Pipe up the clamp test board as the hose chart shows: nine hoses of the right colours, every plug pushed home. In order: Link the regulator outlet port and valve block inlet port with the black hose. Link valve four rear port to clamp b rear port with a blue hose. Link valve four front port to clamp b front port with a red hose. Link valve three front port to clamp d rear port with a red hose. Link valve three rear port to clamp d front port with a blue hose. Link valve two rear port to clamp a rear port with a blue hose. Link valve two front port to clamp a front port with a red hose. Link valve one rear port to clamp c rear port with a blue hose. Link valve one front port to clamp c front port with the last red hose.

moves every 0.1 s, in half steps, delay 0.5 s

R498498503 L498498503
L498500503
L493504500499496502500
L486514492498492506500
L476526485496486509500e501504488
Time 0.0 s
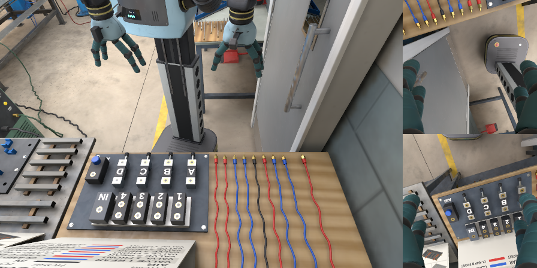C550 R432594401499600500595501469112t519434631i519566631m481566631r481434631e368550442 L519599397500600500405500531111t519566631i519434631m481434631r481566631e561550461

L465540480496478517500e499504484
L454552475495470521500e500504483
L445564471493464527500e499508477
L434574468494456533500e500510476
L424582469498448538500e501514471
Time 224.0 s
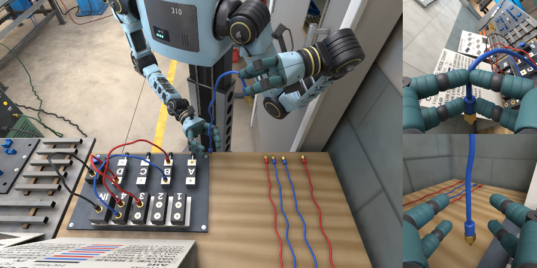C550 R496654366553503415415500447046t518469631i519531631m481531631r481469631e426643477 L512577348404518480499572570000t519507607i519493608m481489608r481512607e557633395

hold
hold
hold
hold
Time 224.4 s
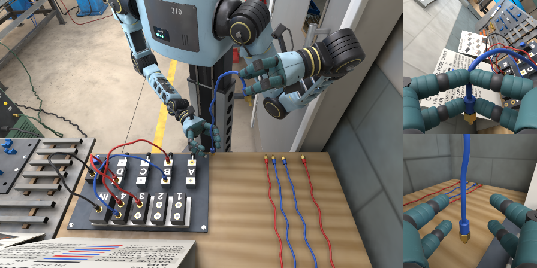C550 R496654366553503415415500447046t518469631i519531631m481531631r481469631e426643477 L512577348404518480499572570000t519507607i519493608m481489608r481512607e557633395

hold
hold
hold
hold
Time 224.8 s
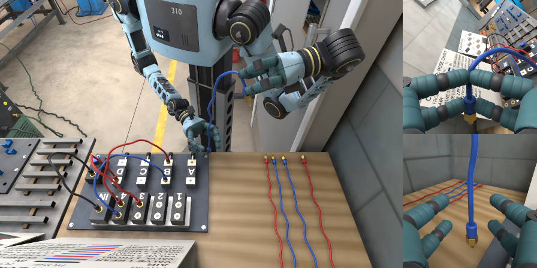C550 R496654366553503415415500447046t518469631i519531631m481531631r481469631e426643477 L512577348404518480499572570000t519507607i519493608m481489608r481512607e557633395

hold
hold
hold
hold
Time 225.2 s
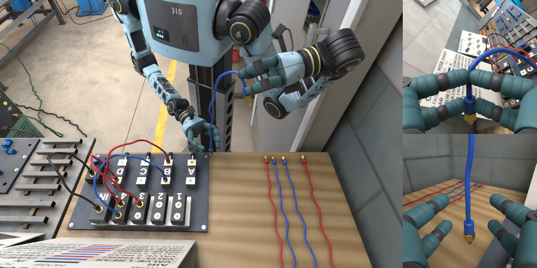C550 R496654366553503415415500447046t518469631i519531631m481531631r481469631e426643477 L512577348404518480499572570000t519507607i519493608m481489608r481512607e557633395

hold
hold
hold
hold
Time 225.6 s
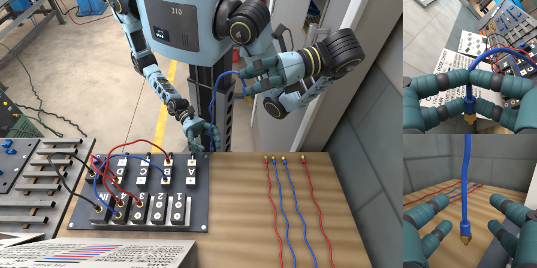C550 R496654366553503415415500447046t518469631i519531631m481531631r481469631e426643477 L512577348404518480499572570000t519507607i519493608m481489608r481512607e557633395

hold
Li500510492
hold
hold
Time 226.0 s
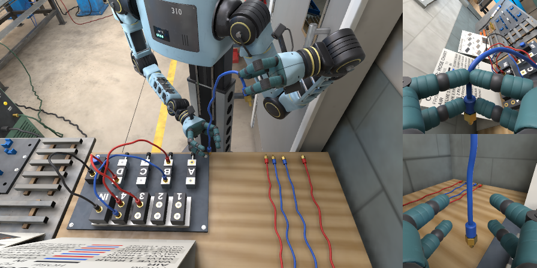C550 R496654366553503415415500447046t518469631i519531631m481531631r481469631e426643477 L512577348404518480499572570000t519507607i519493608m481489608r481512607e557633395

hold
hold
hold
hold
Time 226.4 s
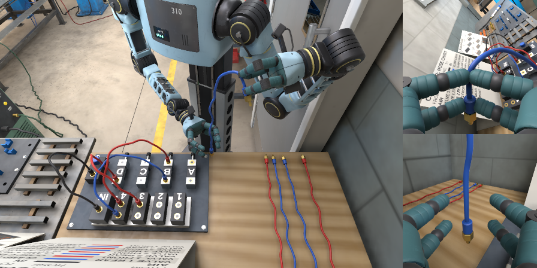C550 R496654366553503415415500447046t518469631i519531631m481531631r481469631e426643477 L512577348404518480499572570000t519507607i519493608m481489608r481512607e557633395

hold
hold
hold
hold
